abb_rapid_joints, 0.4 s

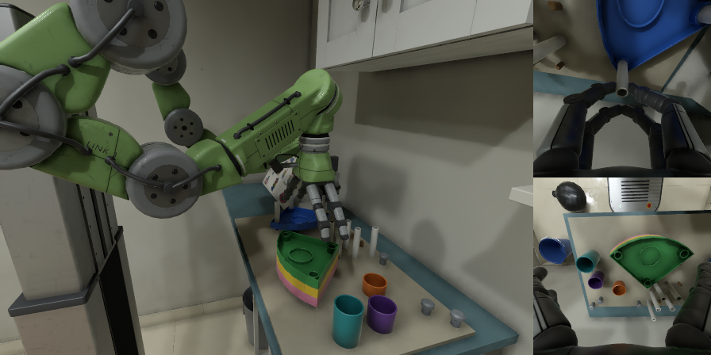R joints -16 -51 96 73 105 165 30, 371 -117 227, 0 0 -100, 0 100 0, 126, tips 18 -101 127, 18 102 129, -18 102 129, -18 -102 129. L joints 4 12 22 78 140 116 57, 613 244 121, 30 5 -95, -17 99 -1, 11, tips 18 13 146, 18 -14 146, -18 -5 143, -18 5 143. Torso joints 838. Base. Camera 147 -586 478, 25 92 -29, 96 -26 0
T_ROB_R: MoveAbsJ [-15.5,-51.2,96.3,73.1,104.7,165.0,30.2], vmax, fine, tool0;
T_ROB_R: g_MoveTo 126.1;
T_ROB_R: Set_thumb [18.4,-100.6,127.2];
T_ROB_R: Set_index [18.4,102.3,129.0];
T_ROB_R: Set_middle [-18.4,102.3,129.0];
T_ROB_R: Set_ring [-18.4,-102.3,129.0];
T_ROB_L: MoveAbsJ [4.3,12.2,21.9,77.8,140.2,115.5,56.8], vmax, fine, tool0;
T_ROB_L: g_MoveTo 10.6;
T_ROB_L: Set_thumb [17.9,12.9,145.7];
T_ROB_L: Set_index [18.4,-13.7,146.2];
T_ROB_L: Set_middle [-18.4,-5.3,142.8];
T_ROB_L: Set_ring [-18.4,5.1,142.9];
Set_torso [838.4];
Set_base [0.0,0.0,0.0];

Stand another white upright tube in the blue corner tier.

T_ROB_R: MoveAbsJ [-13.5,-46.6,94.0,71.5,106.0,163.5,29.1], vmax, fine, tool0;
T_ROB_R: Set_thumb [18.4,-88.4,137.4];
T_ROB_R: Set_index [18.4,88.8,137.3];
T_ROB_R: Set_middle [-18.4,88.8,137.3];
T_ROB_R: Set_ring [-18.4,-88.8,137.3];
T_ROB_L: MoveAbsJ [4.3,12.3,21.7,77.7,140.4,115.2,56.9], vmax, fine, tool0;
T_ROB_L: g_MoveTo 0.0;
T_ROB_L: Set_thumb [17.9,13.9,145.7];
T_ROB_L: Set_index [18.4,-13.8,147.2];
T_ROB_L: Set_middle [-18.4,-6.3,142.9];
T_ROB_L: Set_ring [-18.4,6.2,142.9];
Set_base [0.1,-0.1,0.0];
